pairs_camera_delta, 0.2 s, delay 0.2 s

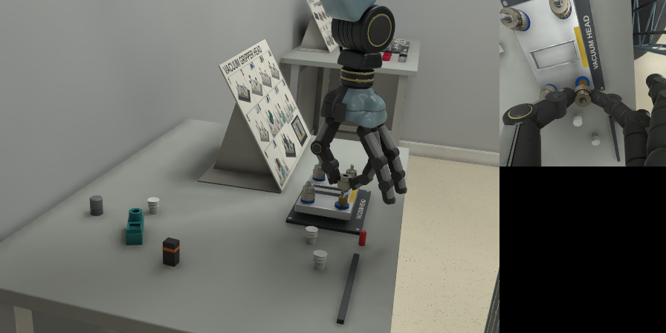R 182 19 1078, -5 94 35, 83 23 -50, 19, tips 0 -22 175, 30 98 175, 0 20 177, -30 98 175. Base. Camera 488, 5 -93 -35

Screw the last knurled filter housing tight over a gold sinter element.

position x=+0 y=+10 z=+3 grip=-15 thumb thumb_x=+0 thumb_y=+24 thumb_z=-11 index index_x=+0 index_y=+0 index_z=+0 middle middle_x=+0 middle_y=-36 middle_z=-18 ring ring_x=+0 ring_y=+0 ring_z=+0
